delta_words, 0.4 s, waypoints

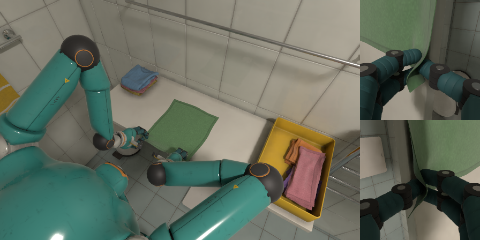R -12 774 392, 29 75 60, 41 -66 63, 0, tips 0 -4 143, 12 6 144, -12 7 145. L -183 775 499, 41 75 52, -40 66 -63, 0, tips 0 6 143, 12 -6 145, -12 -6 145. Base. Camera 1667, -2 79 61, 100 2 0

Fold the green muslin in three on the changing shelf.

R right 2 up 35 away 3 tipnear 6 ccw 1 tipleft 4t500509495i500493497m500492497 L right 1 up 37 away 3 tipnear 6 tipleft 4 open 1t500490495i500508497m500509496 B500500500
